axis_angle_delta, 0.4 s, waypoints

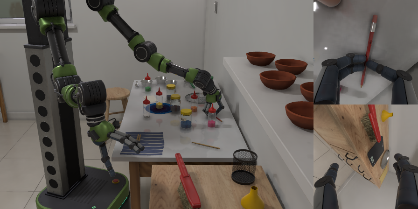R 619 -628 187, 74 -16 -66, 66 -1 75, 126, tips 0 -75 146, 12 74 147, -12 74 147. L 736 222 0, 5 0 -100, 70 72 4, 1, tips 0 10 129, 12 -8 130, -12 -9 131. Base. Camera 1032 -1418 728, -33 87 -37, 94 35 -1

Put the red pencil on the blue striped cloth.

right position: 0.0 0.0 0.0
left position: -2.3 -4.8 -0.2; rotation: -0.06 -0.02 1.00 21.6; gripper: 0.0; thumb: 0.0 0.0 0.0; index: 0.0 0.0 0.0; middle: 0.0 0.1 0.0
base: 0.0 0.0 0.0
